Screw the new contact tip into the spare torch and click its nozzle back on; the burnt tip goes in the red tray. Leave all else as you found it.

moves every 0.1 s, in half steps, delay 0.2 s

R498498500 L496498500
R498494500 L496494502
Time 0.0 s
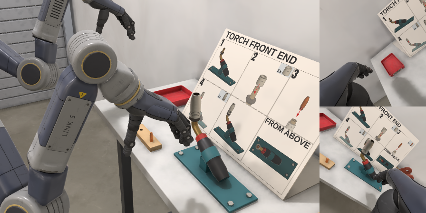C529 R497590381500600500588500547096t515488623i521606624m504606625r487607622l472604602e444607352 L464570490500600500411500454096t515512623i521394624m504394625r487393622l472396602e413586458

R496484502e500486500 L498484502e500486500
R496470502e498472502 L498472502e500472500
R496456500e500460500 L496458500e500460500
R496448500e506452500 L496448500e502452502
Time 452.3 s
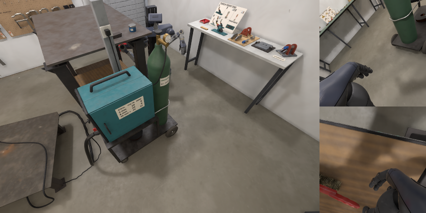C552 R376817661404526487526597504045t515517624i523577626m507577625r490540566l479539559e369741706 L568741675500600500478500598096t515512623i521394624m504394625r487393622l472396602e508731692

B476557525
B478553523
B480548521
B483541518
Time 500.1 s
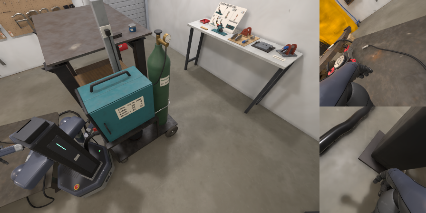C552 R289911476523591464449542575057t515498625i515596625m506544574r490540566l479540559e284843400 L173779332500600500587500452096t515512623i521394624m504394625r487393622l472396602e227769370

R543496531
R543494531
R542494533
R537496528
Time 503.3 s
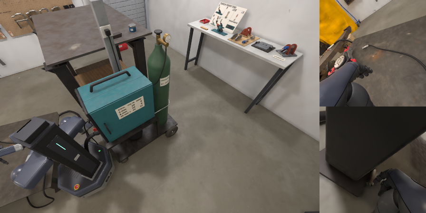C552 R296913508508599488443514581057t515498625i515596625m506544574r490540566l479540559e275835432 L173779332500600500587500452096t515512623i521394624m504394625r487393622l472396602e227769370

R474508531515500510500
R476508529515500510500
R479508526513498508500
R481508522511498507500
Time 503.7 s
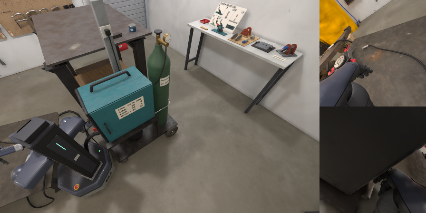C552 R290916515500600498442502582057t515498625i515596625m506544574r490540566l479540559e276833435 L173779332500600500587500452096t515512623i521394624m504394625r487393622l472396602e227769370

R486506518509500505500
R490504515507500505500
R495502507506500503500
hold
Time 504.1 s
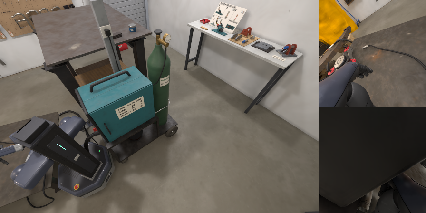C552 R286918521495600506442492581057t515498625i515596625m506544574r490540566l479540559e278832438 L173779332500600500587500452096t515512623i521394624m504394625r487393622l472396602e227769370

hold
hold
R498502500498500500500i500497501
R498506500t500505501i500492501m500500499r500500499l500500499
R500510500498500500500t500502500i500497500m499500500r500501500l500499500
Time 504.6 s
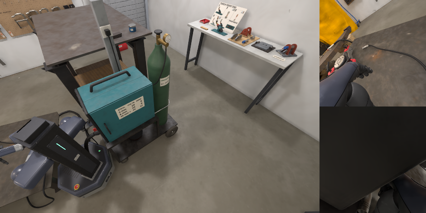C552 R285918522494599509442489581057t515498625i515596625m506544574r490540566l479540559e278831439 L173779332500600500587500452096t515512623i521394624m504394625r487393622l472396602e227769370

R502512500498500498500i500499500
R502510502496500498500t500506500i500496500m500500499r500500499l501500499
R502510502496500498500t500499500i500499500m501500500r500499500l501500500
R502510500498500498500t500503500i500496500r500500499
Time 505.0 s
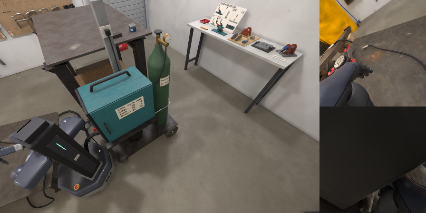C552 R285920522494600507442491581052t515500625i515591626m506544574r490540566l478539559e280831440 L173779332500600500587500452096t515512623i521394624m504394625r487393622l472396602e227769370

R500508498498500498500t500498499i500504499m500500501r500500501l500500501
R500504500
Ri500504500
hold
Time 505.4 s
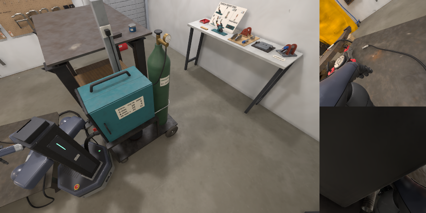C552 R286923522496600504442494581049t515503625i515588626m507544574r490540565l479539559e282830442 L173779332500600500587500452096t515512623i521394624m504394625r487393622l472396602e227769370

R500496500
hold
Rt500506500i500496500
Rt500507500
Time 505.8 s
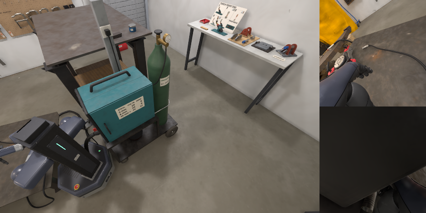C552 R286923522497600504442495581052t515501624i515593625m506544574r490540566l479539560e282830443 L173779332500600500587500452096t515512623i521394624m504394625r487393622l472396602e227769370

Ri500496500
Rt500506500i500495500
Rt500505500
Rt500505500i500495500
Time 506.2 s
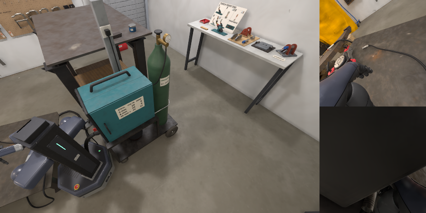C552 R286923522497600504442494581044t515507624i515588626m506544574r490540566l479539560e282830442 L173779332500600500587500452096t515512623i521394624m504394625r487393622l472396602e227769370

Rt500504500i500495500
Rt500504500i500495500
Ri500495500
Rt500503500i500501500
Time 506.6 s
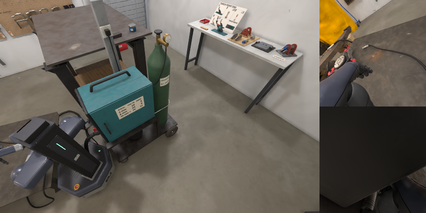C552 R286923522497600504442494581035t515513624i515582626m506544574r490540566l479539560e282830442 L173779332500600500587500452096t515512623i521394624m504394625r487393622l472396602e227769370

Rt500503500
Rt501500500i500498500
Rt500504500i500492499m500500499r500500499l500500499
Rt501508499i501488499m500500497r500500497l501500497
Rt501509499
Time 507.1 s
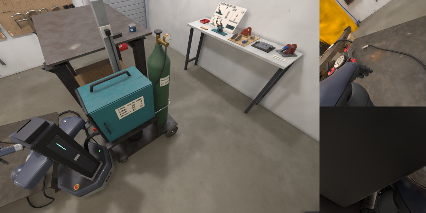C552 R286923522497600504442494581032t515516624i515582626m506544574r490540566l479539560e282830442 L173779332500600500587500452096t515512623i521394624m504394625r487393622l472396602e227769370

Rt501511499i501490499m500500497r500500497
Rm500500497r500500497l501500497
Rm500500497
Rt500509499m500500497r500500497
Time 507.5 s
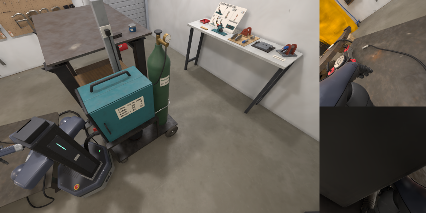C552 R286924522497600504442495581029t515517624i516578625m506544571r490540563l479539557e282830442 L173779332500600500587500452096t515512623i521394624m504394625r487393622l472396602e227769370

Rm500500497r500500497l500500498
hold
Rt501509499m500500497r500501497l500501498
hold
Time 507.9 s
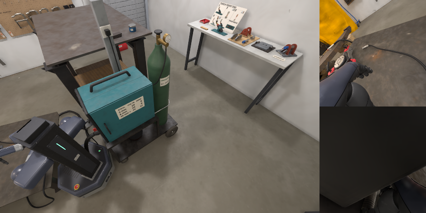C552 R286924522497600504442494581029t515517624i516578625m506544567r490540559l479539553e282830442 L173779332500600500587500452096t515512623i521394624m504394625r487393622l472396602e227769370

hold
Rm500501498r500501499l500501499
hold
hold
Rr499501499l500501499
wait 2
R500492500
R502484498
R507482493
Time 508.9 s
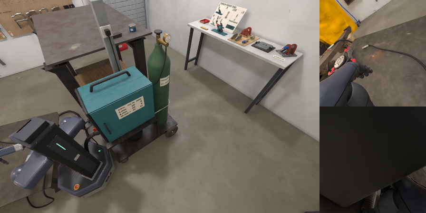C552 R286924522497600504442494581029t515517624i515578625m506545563r490542556l478542551e282830442 L173779332500600500587500452096t515512623i521394624m504394625r487393622l472396602e227769370

R510482487498500500500
R514486480494500497500
R521488476493500493500
R519492476491500493500
